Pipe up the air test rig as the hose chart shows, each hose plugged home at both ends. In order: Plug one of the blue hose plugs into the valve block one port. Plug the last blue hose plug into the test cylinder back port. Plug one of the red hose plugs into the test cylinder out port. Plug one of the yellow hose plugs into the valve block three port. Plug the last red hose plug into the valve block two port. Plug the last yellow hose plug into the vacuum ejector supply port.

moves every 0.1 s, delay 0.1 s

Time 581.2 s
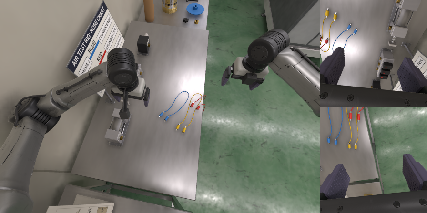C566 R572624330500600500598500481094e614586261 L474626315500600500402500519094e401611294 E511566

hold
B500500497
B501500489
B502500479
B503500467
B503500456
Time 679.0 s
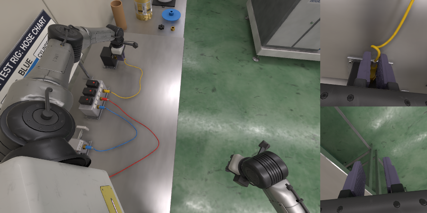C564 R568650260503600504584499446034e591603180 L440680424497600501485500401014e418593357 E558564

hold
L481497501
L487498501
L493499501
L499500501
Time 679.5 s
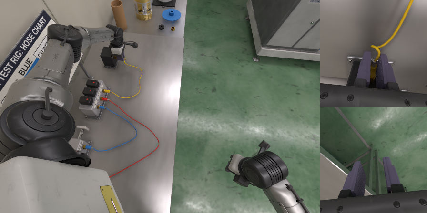C564 R568650260503600504584499446034e591603180 L440680424497600501485500401013e418592357 E558564

L503500500
L503500500500499501500
hold
hold
L501500500500500500517
L500500500
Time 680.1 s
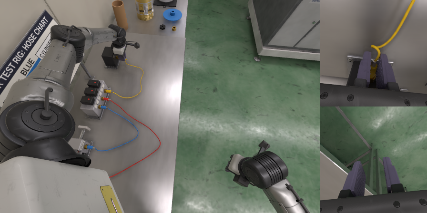C564 R568650260503600504584500446034e591603180 L441681425495600501487500401013e420593357 E558564

L500500500
hold
hold
hold
hold
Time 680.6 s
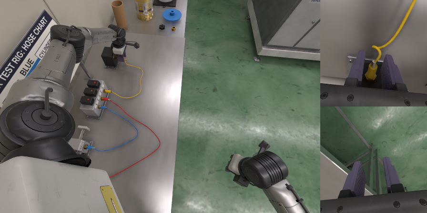C564 R568650260503600504584500446034e591603180 L441681424495600501487500401030e420593357 E558564

hold
L501493500
L504484499
L511471499
L520461498
L532454496
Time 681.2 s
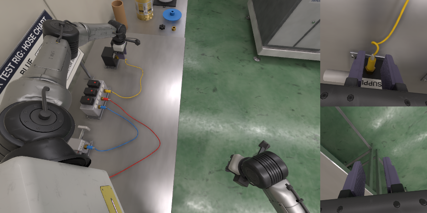C564 R568650260503600504584500446034e591603180 L444672424495600501486500401030e417589358 E558564

L541454495
L544459494
L541467494499500500500
L530477496
L519486498
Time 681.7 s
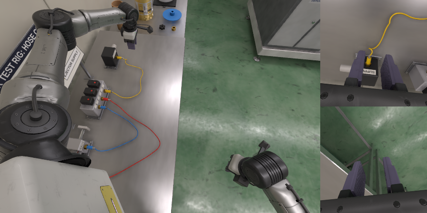C564 R568650260503600504584500446034e591603180 L463652421495600501486500401030e417581359 E558564

L508494499
hold
hold
L501500500
hold
hold
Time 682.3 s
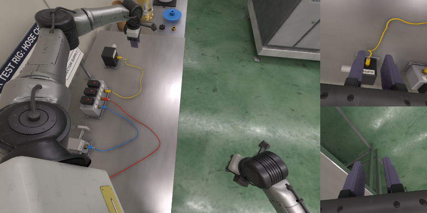C564 R568650260503600504584500446034e591603180 L466649421495600500486500401030e419581360 E558564

hold
hold
hold
hold
hold
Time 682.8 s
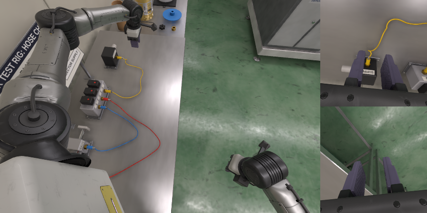C564 R568650260503600504584500446034e591603180 L467649421495600500486500401030e419581360 E558564

hold
hold
hold
hold
hold
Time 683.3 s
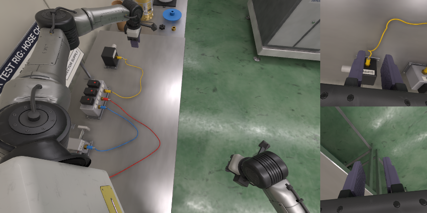C564 R568650260503600504584500446034e591603180 L467649421495600500486500401030e419581360 E558564

done
